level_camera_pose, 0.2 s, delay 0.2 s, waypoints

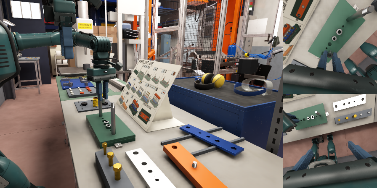R -203 20 507, 0 100 0, 44 0 -90, 110. L -157 204 722, -1 100 1, -66 0 -75, 17. Base. Camera 337, 0 25 97, 100 -1 0
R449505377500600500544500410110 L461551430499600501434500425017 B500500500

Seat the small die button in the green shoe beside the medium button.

L461569430500600500434500424007 B499500500
